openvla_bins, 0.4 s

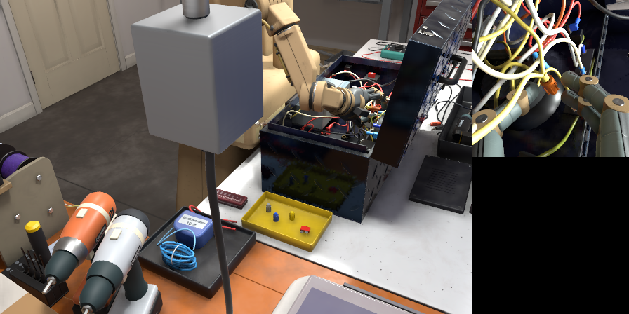R 327 -111 1067, 76 5 65, 41 -82 -40, 19, tips 0 -17 122, 10 16 123, -10 16 123. Camera 647, -5 -84 -54

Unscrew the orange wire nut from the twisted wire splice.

128 127 128 67 111 166 45 128 128 128 128 128 128 128 128 128
